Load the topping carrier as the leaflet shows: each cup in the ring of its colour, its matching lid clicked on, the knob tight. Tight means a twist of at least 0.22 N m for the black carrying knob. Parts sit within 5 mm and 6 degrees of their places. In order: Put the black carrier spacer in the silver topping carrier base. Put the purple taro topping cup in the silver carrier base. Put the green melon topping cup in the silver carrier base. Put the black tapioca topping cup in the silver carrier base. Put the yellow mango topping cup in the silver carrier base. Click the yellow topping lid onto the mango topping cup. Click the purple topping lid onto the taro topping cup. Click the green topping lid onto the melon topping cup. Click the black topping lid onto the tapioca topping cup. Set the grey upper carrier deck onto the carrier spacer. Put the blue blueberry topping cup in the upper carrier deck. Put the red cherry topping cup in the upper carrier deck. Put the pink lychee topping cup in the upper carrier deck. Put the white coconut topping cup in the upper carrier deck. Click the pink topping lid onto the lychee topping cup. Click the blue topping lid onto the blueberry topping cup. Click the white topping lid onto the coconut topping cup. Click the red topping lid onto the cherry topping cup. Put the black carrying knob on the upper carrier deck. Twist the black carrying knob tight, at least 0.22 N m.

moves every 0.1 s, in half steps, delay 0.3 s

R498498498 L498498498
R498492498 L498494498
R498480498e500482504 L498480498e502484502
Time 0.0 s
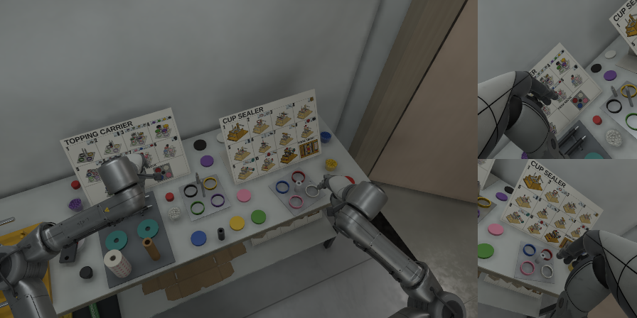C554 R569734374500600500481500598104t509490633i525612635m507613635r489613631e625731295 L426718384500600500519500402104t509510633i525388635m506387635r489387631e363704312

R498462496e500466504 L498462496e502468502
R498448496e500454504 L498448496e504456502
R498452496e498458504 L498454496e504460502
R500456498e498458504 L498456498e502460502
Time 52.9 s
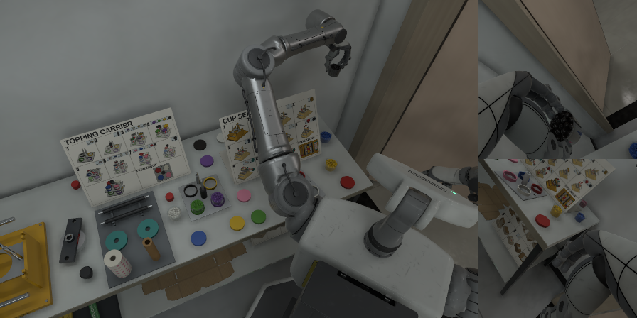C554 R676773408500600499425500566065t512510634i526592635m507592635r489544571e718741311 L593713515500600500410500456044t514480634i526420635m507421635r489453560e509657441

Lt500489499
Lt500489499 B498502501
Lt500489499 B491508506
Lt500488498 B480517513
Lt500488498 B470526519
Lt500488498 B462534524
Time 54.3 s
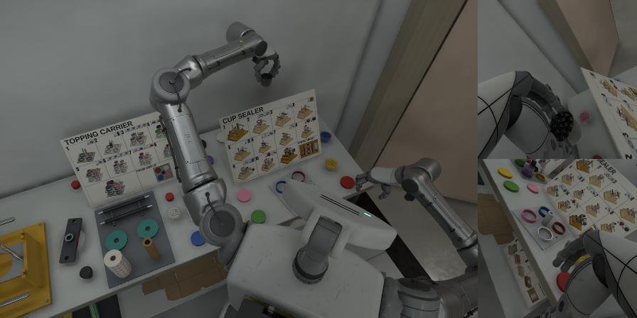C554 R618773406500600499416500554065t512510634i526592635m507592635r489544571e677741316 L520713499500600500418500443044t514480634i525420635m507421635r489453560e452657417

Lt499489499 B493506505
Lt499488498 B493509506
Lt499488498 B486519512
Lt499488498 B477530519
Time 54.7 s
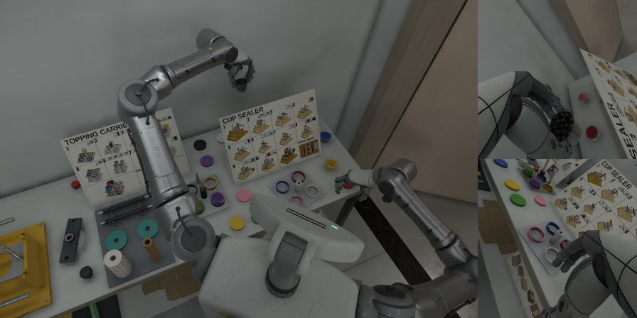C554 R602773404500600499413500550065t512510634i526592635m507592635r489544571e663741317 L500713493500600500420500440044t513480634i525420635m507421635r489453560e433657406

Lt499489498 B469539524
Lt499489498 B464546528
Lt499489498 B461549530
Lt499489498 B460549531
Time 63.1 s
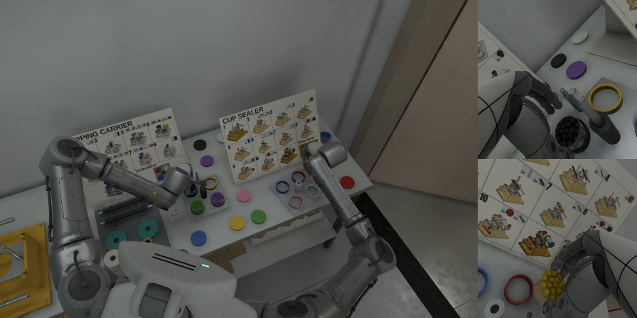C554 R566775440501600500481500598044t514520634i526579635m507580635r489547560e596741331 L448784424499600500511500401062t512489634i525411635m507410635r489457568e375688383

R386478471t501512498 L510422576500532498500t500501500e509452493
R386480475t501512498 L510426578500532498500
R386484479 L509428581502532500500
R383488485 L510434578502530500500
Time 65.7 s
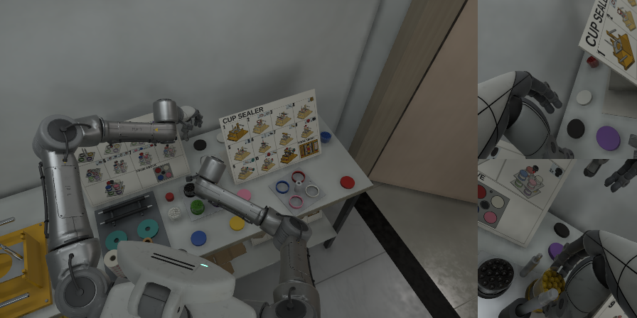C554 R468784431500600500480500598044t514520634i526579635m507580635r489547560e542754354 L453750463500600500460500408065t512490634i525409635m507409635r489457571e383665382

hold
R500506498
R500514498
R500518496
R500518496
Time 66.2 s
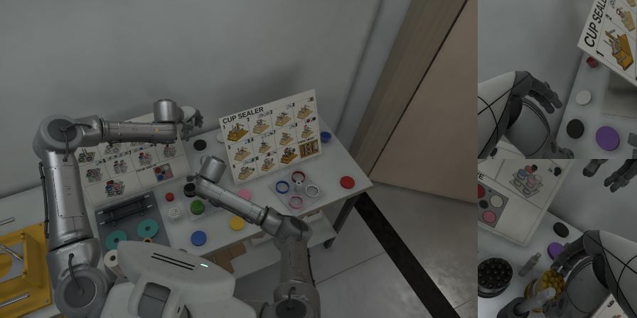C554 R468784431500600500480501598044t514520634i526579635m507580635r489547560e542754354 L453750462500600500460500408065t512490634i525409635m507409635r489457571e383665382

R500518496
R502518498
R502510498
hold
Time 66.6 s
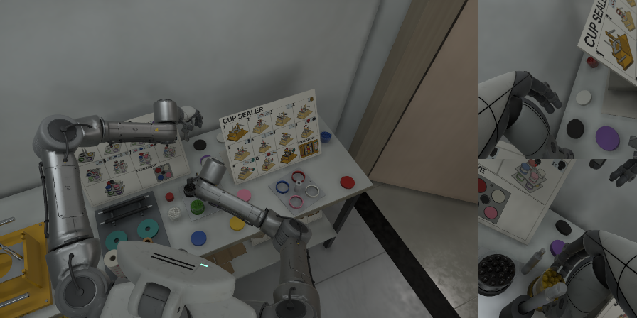C554 R468788431500600500480501598044t514520634i526579635m507580635r489547560e542756353 L453750462500600500460500408065t512490634i525409635m507409635r489457571e383665382

hold
hold
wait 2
R500500496
hold
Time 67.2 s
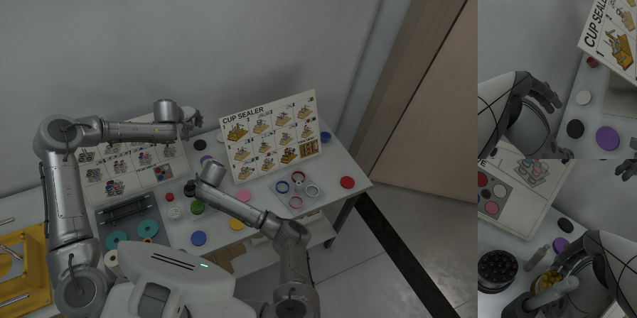C554 R468790431500600500480500598043t514520634i526579635m507580635r489547560e541757352 L453750462500600500460500408065t512490634i525409635m507409635r489457571e383665382

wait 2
R502498498t501506499i499497499m500497499
Rt500499500i500499500m500499500
Ri500501500m500501500
R502496498
Rt500499500i500501500m500502500
Ri500502500
R502492498t499495500i500506500m500505500
R502486496t499493500i500508500m500508500r500498505
R502476496t499495500i499507500
R503466494502498500500r500499506
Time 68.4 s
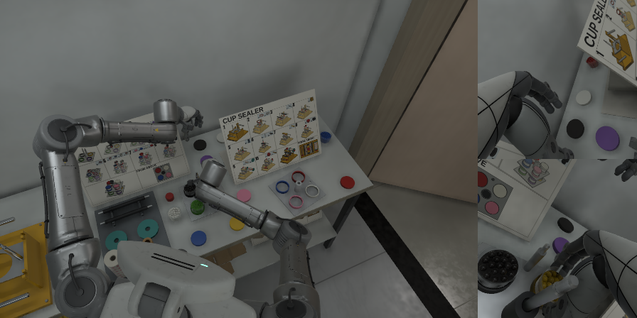C554 R468790431500600500480501598048t513517634i526581635m507582635r489547560e542757352 L453750462500600500460500408065t512490634i525409635m507409635r489457571e383665382

R512454479502494500500r500499506
R527446459500486500500r500499505
R539450438500476502500t500498500i500502500m500502500r500498504e570492488
R549460423498468500500r500499502
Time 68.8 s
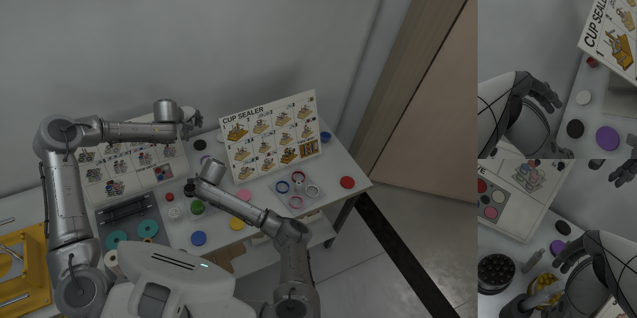C554 R468786431500600500480500598062t512512634i526589635m507590635r489545565e542755353 L453750462500600500460500408065t512490634i525409635m507409635r489457571e383665382

R556476416498464500500
R556490414498462500500
R554504413498462500500
R554516413498464500500
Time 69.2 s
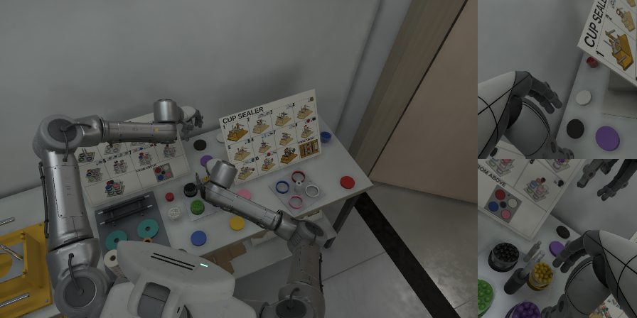C554 R475776419500600501465499594064t512510634i525591635m507591635r489543571e556754350 L453750462500600500460500408065t512490634i525409635m507409635r489457571e383665382

R551532417498464502500
R549544425498464502500
R539546440498468500500
R529544457498474500500
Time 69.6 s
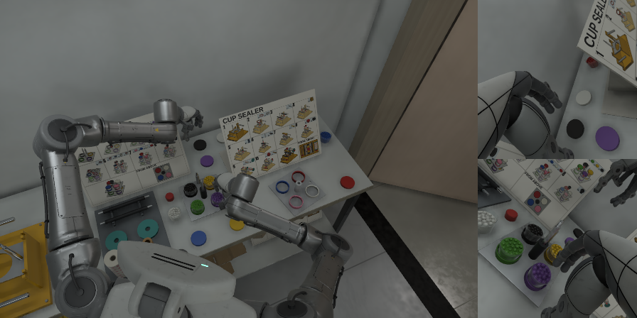C554 R487776402500600502442499581065t512510634i525592635m507592635r489543571e574756339 L453750462500600500460500408065t512490634i525409635m507409635r489457571e383665382

R517534470498482500500
R510520481500490500500
R503508490
hold
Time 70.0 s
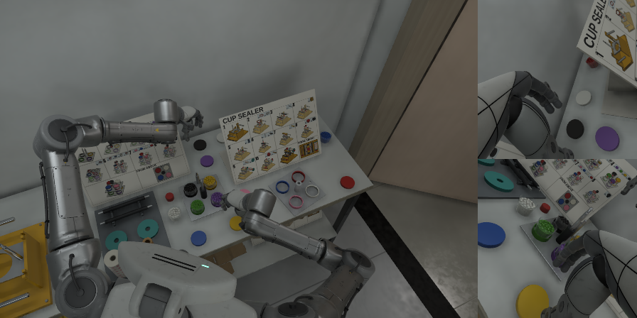C554 R495785389499600501425499566065t512510634i525592635m507592635r489543571e586757327 L453750462500600500460500408065t512490634i525409635m507409635r489457571e383665382

R500500498
hold
R500502498
R500514498498500502500
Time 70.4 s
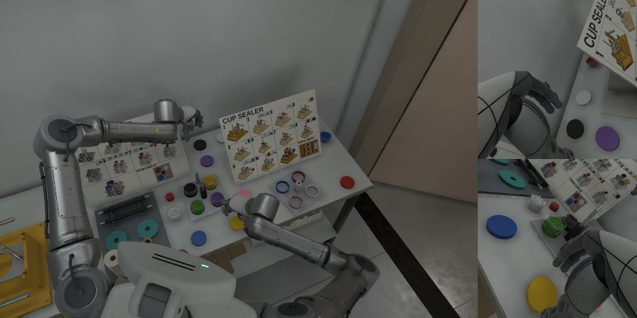C554 R496788387499600501422499562065t512510634i525592635m507592635r489543571e588757324 L453750462500600500460500408065t512490634i525409635m507409635r489457571e383665382

R500530498
R500536496
R500534496
R500526498
R500520500
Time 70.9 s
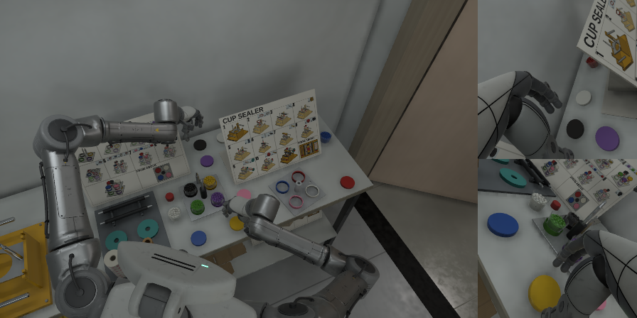C554 R496792387498600500422499562065t512510634i525592635m507592635r489543571e588759323 L453750462500600500460500408065t512490634i525409635m507409635r489457571e383665382

R500510500
Rt500503500i500498500m500498500
Rt501506500i500494500m500495500
hold
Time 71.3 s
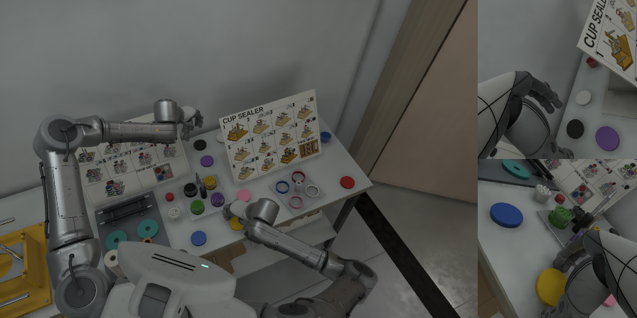C554 R496798387498600500422499562066t512509634i525592635m507592635r489543571e587761321 L453750462500600500460500408065t512490634i525409635m507409635r489457571e383665382

Ri500495500
Ri500495500m500495500
Ri500495500
Rt501506500i500495500m500495500
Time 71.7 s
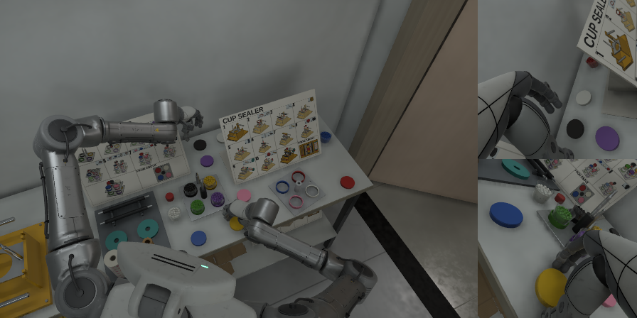C554 R496798387499600500422499562062t512509634i525587635m507589635r489543571e587761321 L453750462500600500460500408065t512490634i525409635m507409635r489457571e383666382

Ri500496500m500495500
Rt500501500i500501500m500495500
Ri500501500m500495500
Rm500499500
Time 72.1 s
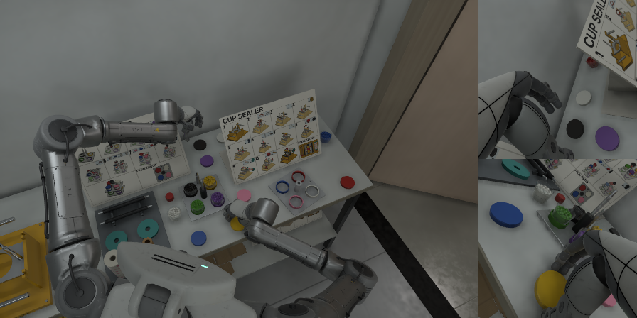C554 R496798387499600500422499562057t512510634i526582635m507585635r489543571e587761321 L453750462500600500460500408065t512490634i525409635m507409635r489457571e383666382

Rt500506500i500498500r500500499
Rr500500498
Rr500500497
R500500498
R500492498
R500480500i500498500m500498500r500501499
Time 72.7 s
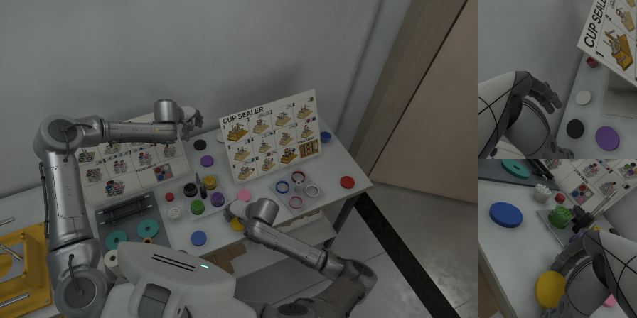C554 R496798387499600500422499563056t512510634i526581635m507582635r489543570e587761321 L453750462500600500460500408065t512490634i525409635m507409635r489457571e383665382

R501464508502502500500
R503450526500508500500
R503440549500514500500
R500438572500524500500
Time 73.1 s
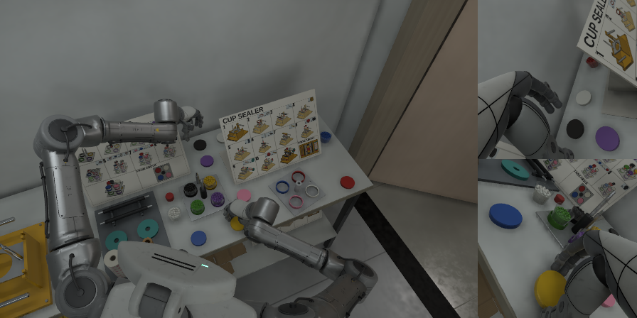C554 R496796387499600500422499562055t512511634i526581635m507583635r489544568e588760322 L453751463500600500460500408065t512490634i525409635m507409635r489457571e383665382

R497442586500532500500
R488448591500534498500
R476454590502534498500
R456460588502536498500
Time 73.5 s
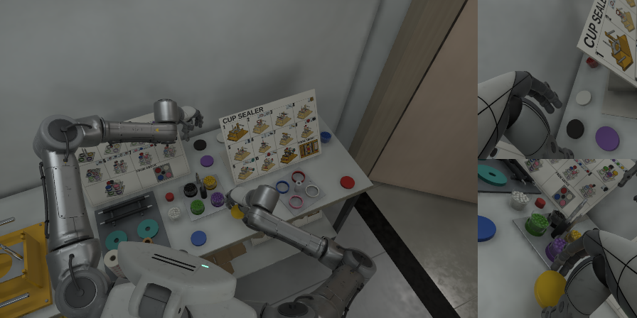C554 R497785397499600500429499570054t512511634i526581636m507583635r489544567e585756330 L453750462500600500460500408065t512490634i525409635m507409635r489457571e383665382

R437466580502538500500
R420474566502536498500
R414482553504534498500
R419490539504530498500
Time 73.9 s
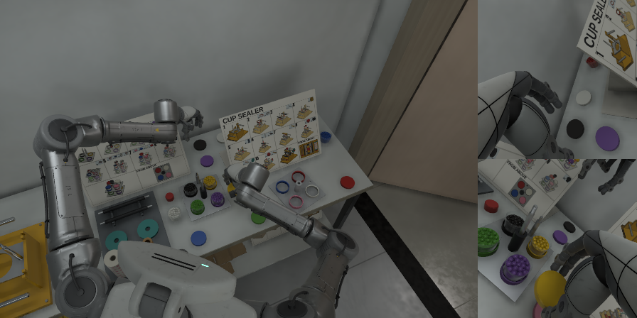C554 R492775416499600500449500586054t512511634i526581636m507583635r489544567e573752344 L453750462500600500460500408065t512490634i525409635m507409635r489457571e383665382

R433498527504524498500
R452502517502518500500
R471504509502512500500
R488504503
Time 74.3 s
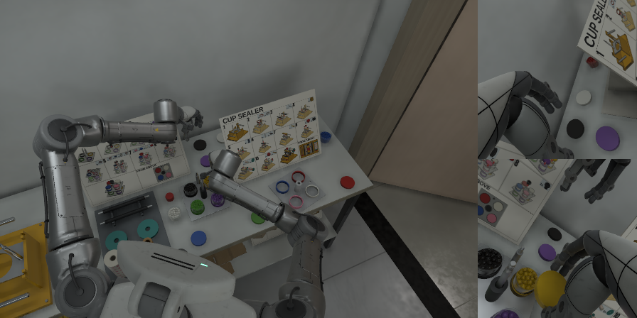C554 R475772429500600500471500596054t512511634i526581636m507583635r489544567e551750355 L453750462500600500460500408065t512490634i525409635m507409635r489457571e383665382

Re500494504
hold
hold
R498506498
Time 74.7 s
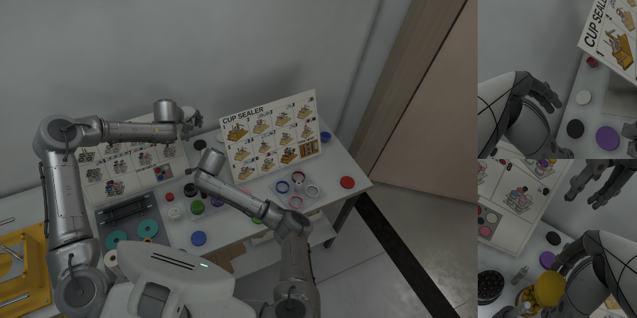C554 R468773432500600501480499598054t512511634i526581636m507583635r489544567e542749357 L453750462500600500460500408065t512490634i525409635m507409635r489457571e383665382

R496516498502500500500
R498528498
R502534496
R502534496
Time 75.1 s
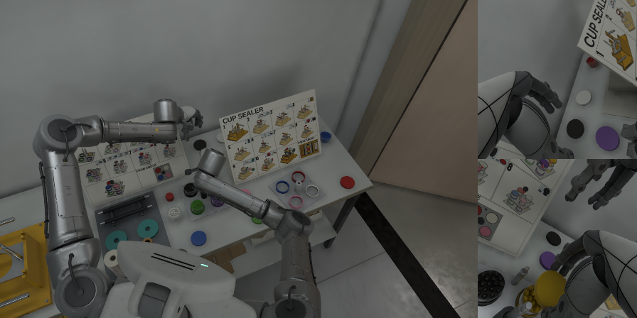C554 R468773432500600501480499598054t512511634i526581636m507583635r489544567e543749357 L453750462500600500460500408065t512490634i525409635m507409635r489457571e383665382

R500530498
R500524498
R500520498
R502516498
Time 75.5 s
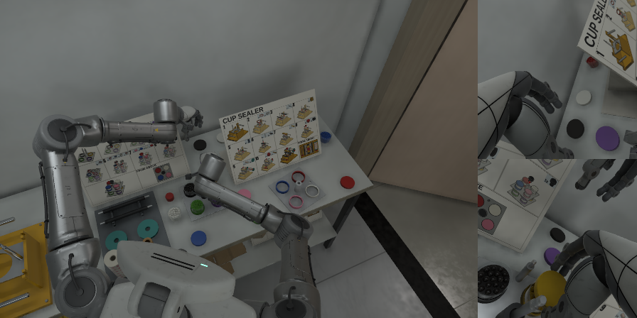C554 R467780432500600502480498598054t512511634i526581636m507583635r489544567e542752355 L453750462500600500460500408065t512490634i525409635m507409635r489457571e383665382

R502514498
R502512498
R502510496
R502506496
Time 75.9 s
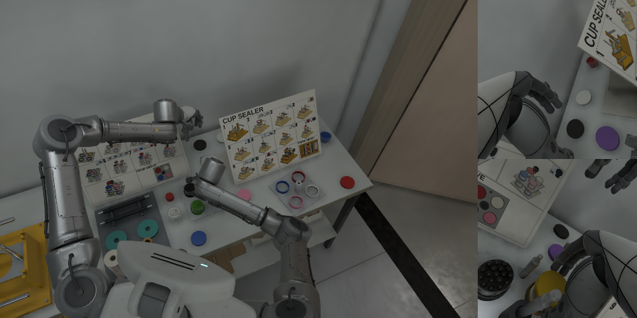C554 R467785432500600502480498598054t512511634i526581636m507583635r489544567e542754354 L453750462500600500460500408065t512490634i525409635m507409635r489457571e383665382

hold
hold
hold
R502498498t500502500i500499500m500499500
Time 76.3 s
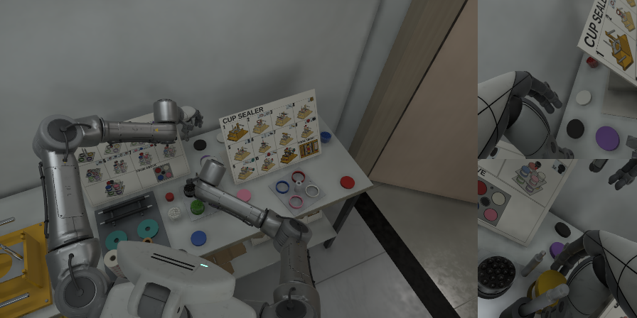C554 R467787432500600502480498598054t512511634i526581636m507583635r489544567e542755353 L453750462500600500460500408065t512490634i525409635m507409635r489457571e383665382

R502496498t500501500i500500501m500499500
R502494496t500499500i500501500m500501500
R500492496
R500492498t500499500i500501499m500502500
R500492498t500498500i500502500
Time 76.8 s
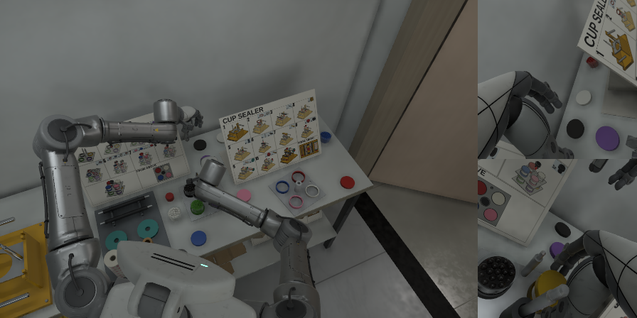C554 R467787432500600502480498598055t512511634i526582636m507583636r489544567e542755353 L453750462500600500460500408065t512490634i525409635m507409635r489457571e383665382

R500490498t499495500i500506500m500505500
R500488496t499496500i500509500m500507500r500499502
R507482493t500499500r500499503 L502508498
R518478486t500502500 L502520496
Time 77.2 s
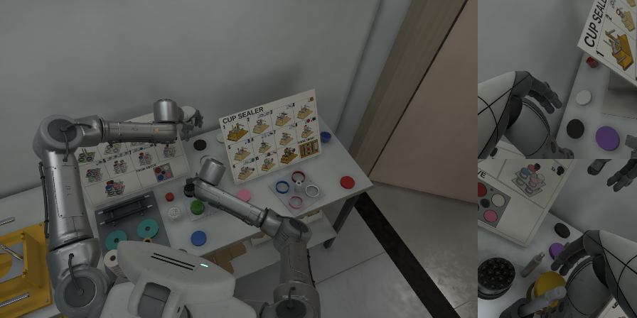C554 R467786432500600502480498598058t512509634i526583636m507585636r489544567e542755353 L453750462500600500460500408065t512490634i525409635m507409635r489457571e383665382

R535476472500496500500t500503500r500500502 L506542497
R553476458500492502500t500503500e562502483 L512560497
R574482448498488500500 L521580496
R585488443498484500500 L528590497502500500500
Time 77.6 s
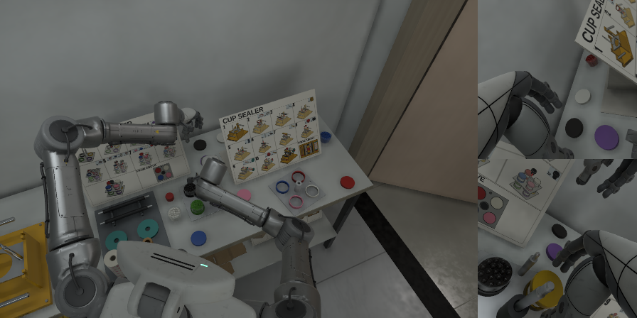C554 R469782430500600502480498598068t512507634i526591635m507591636r489543570e544754353 L453753462500600500460500408065t512490634i525409635m507409635r489457571e383667382

R585500437498482500500 L531594495e526580521
R585506437498482500500 L529588495e526578517
R588508435498482500500 L525574495502500498500e523570513
R588512435498482500500 L519558494e517556508
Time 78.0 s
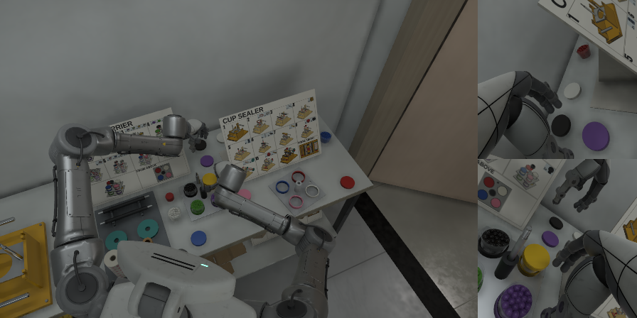C554 R484779419499600502470498596066t512510634i526592635m507591636r489544571e560756347 L458771462499600500460500408065t512490634i525409635m507409635r489457571e386679386

R586518435498482500500 L513536495e517536506
R581526437498482500500 L507522495
R568528447498484500500 L502510496
R551528459498488500500
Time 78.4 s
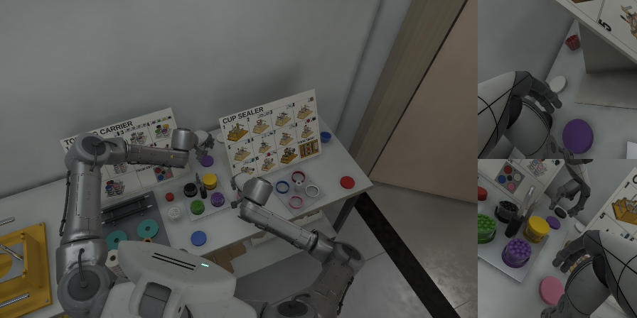C554 R502781406499600502458498591066t512510634i526592635m507591636r489544571e579757334 L462786462500600501460500408065t512490634i525409635m507409635r489457571e390692389

R533522473498492500500 L500498500502500500500
R520514482498494500500
R509504491 L498498498
R504500496
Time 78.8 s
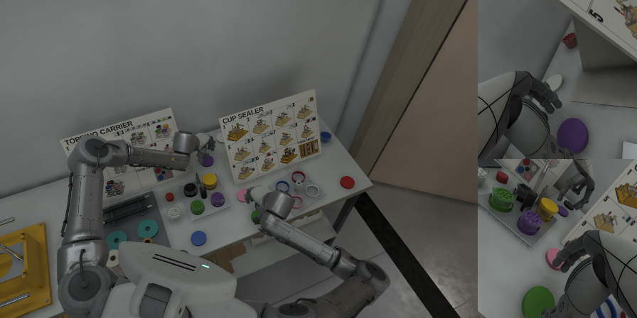C554 R515787396499600502449498586066t512510634i526592635m507591636r489544571e594756319 L463788462500600501460501408065t512490634i525409635m507409635r489457571e391695389

hold
hold
hold
hold
hold
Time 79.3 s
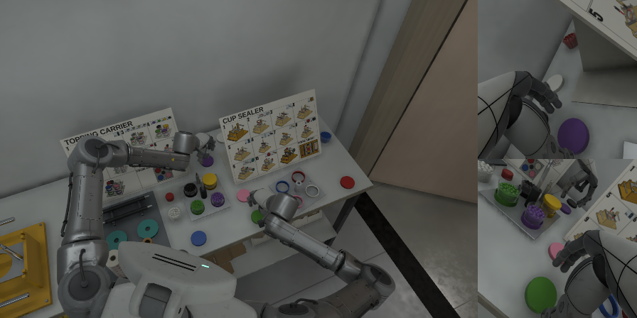C554 R517788395499600501448499585066t512510634i526592635m507591636r489544571e597755316 L463788462500600502460501408065t512490634i525409635m507409635r489457571e391695389

R496500498 L498498500
hold
L498498498
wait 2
L500514496
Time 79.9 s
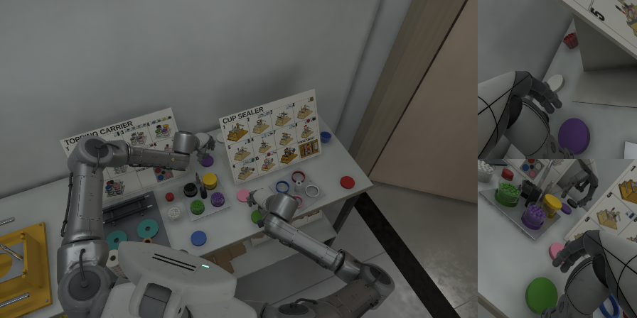C554 R517789395499600501448499585066t512510634i526592635m507591636r489544571e596756316 L463788462500600502460501408065t512490634i525409635m507409635r489457571e391695389

L500532496
R500498500 L498540496500500498500
L496536498
L498528496
L500518496
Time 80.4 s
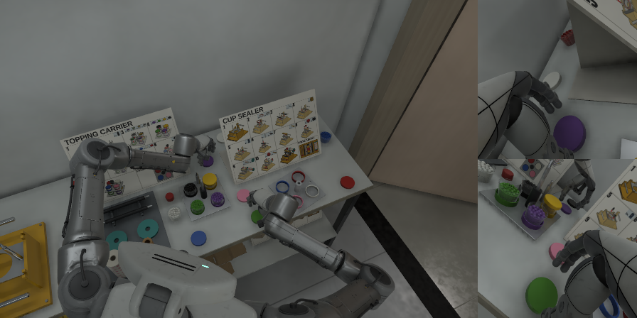C554 R517789395499600501448499585066t512510634i526592635m507591636r489544571e596756316 L463792462500600501460501409065t512490634i525409635m507409635r489457571e391698389

L500510498
hold
hold
hold
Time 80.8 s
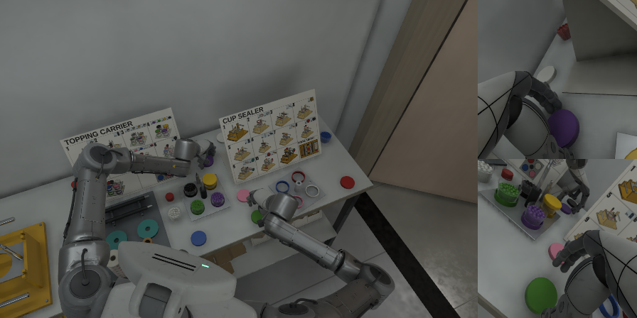C554 R517788395499600501448499585066t512510634i526592635m507591636r489544571e596755316 L463797461501600502460502408066t512490634i525409635m507409635r489457571e391704389

Lt500499500
Lt500498500i500502500m500502500
Lt501495500i500505500m500505500
hold
Li500505500m500505500
Lt501495500i500505500m500505500
Lt501494500i500505500m500505500
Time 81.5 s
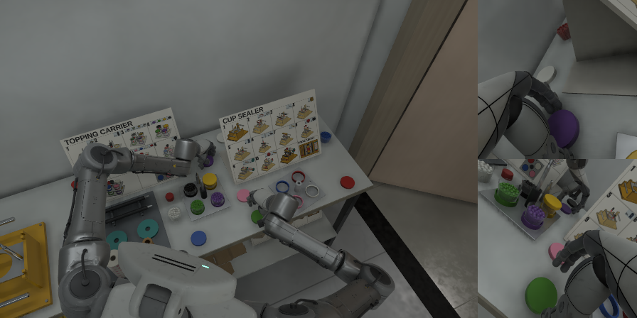C554 R517788395499600501448499585066t512510634i526592635m507591636r489544571e596756316 L463798462500600501460501408064t512491634i525411635m507410635r489457571e392704389

Li500505500m500505500
Li500505500m500505500
Lt500499500i501500500m500505500
Lt500495500i500501500m500501500
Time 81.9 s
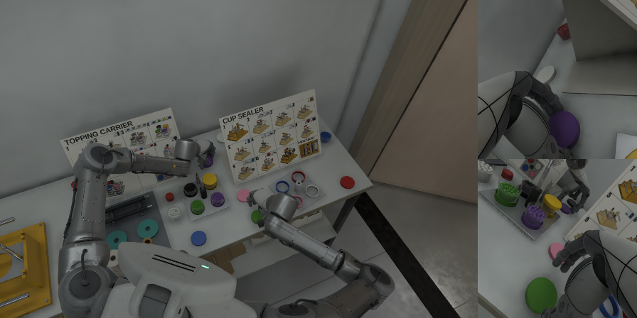C554 R517788395499600501448499585066t512510634i526592635m507591636r489544571e596756316 L463798461500600501460501409057t512490634i525418635m507417635r489457571e392704389

Lr500500498
Lt501494500r500500497
hold
L498502498
L498498498
L498490498
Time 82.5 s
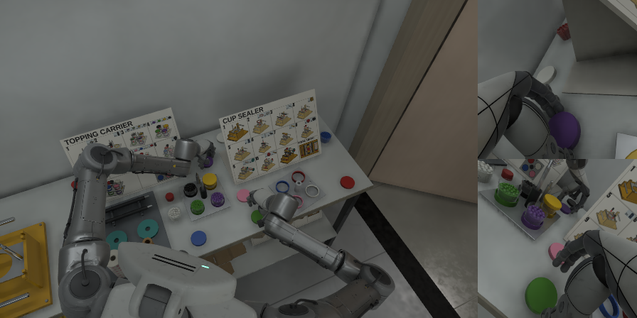C554 R517788395499600501448499585066t512510634i526592635m507591636r489544571e596755316 L463798461500600501460502408055t512490634i526419636m507418635r489457569e392704389

L500476498m499502499r500499499
L501458494e502464502
L504440484
L507424471
L509418451500502500500
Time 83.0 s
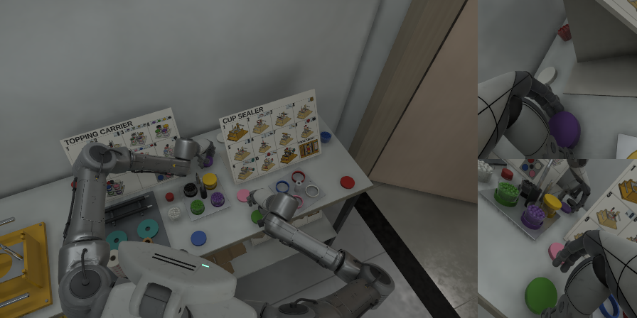C554 R517789395499600501448499585066t512510634i526592635m507591636r489544571e596756316 L463796462501600502460502408055t512489634i526418636m507417636r489456568e391702389

L513418433
L517422419498504502500e481436488
L522428414498506502500e489440489
L526436410e493446489
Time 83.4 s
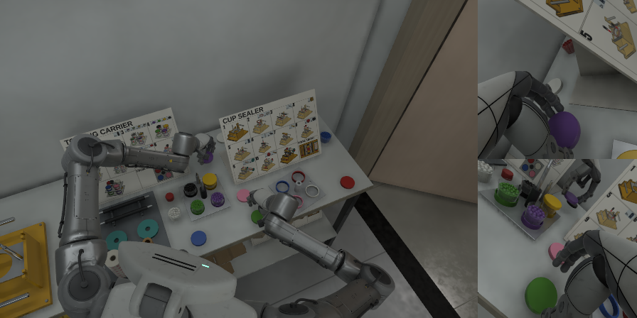C554 R517789395499600501448499585066t512510634i526592635m507591636r489544571e596755316 L464781456501600502460503409055t512489634i526418636m506418635r489456567e387691388

L528442409498504500500e495454489
L529452405498506502500
L527466400t499496500i500502500m501502500
L522494408498504502500t499496500
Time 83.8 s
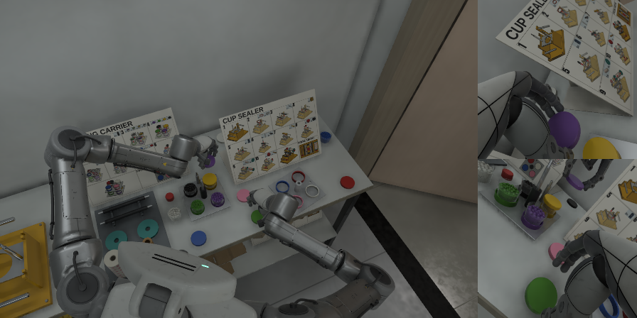C554 R517788395499600501448499585066t512510634i526592635m507591636r489544571e596755316 L469766439501600503457503410055t512489634i526418636m506418635r489456567e382679385

L518522424498504500500t499496500e513514507
L514548445498504500500t499496500e515536514
L510558467t499495500e517548514
L504548484498502500500t499495500
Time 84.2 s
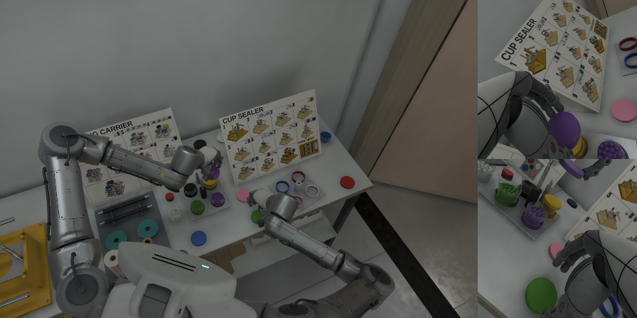C554 R517788395499600501448499585066t512510634i526592635m507591636r489544571e596755316 L474760419500600503455502411055t512489634i526418636m507418635r489456567e381674383

L501534494t499496500
L500514496t499496500
Lt499496500
L498498498t499496500
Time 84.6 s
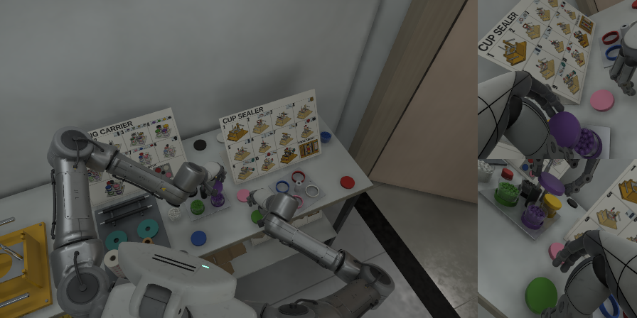C554 R517789395499600501448499585066t512510634i526592635m507591636r489544571e596756316 L477770412500600502453502412055t512489634i526418636m507418635r489456567e383682386

Lt499496500
Lt499496500
Lt499495500
R498508498 L500504500t499495500
R498524498 L502516500t499496500
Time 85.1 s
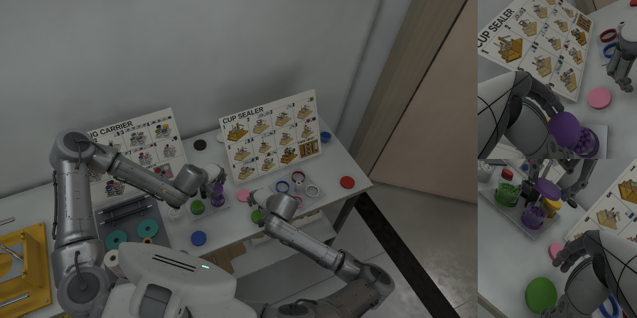C554 R517788395499600501448499585066t512510634i526592635m507591636r489544571e596756316 L477772412500600501452501412055t512489634i526418636m507418635r489456567e383684386

R500534498 L502528500t499496500
R500534498 L502534500t499496500
R500530496 L500534498t499496500
R498524496 L498534496t499496500
R498514498 L498528498t499496499e508524503
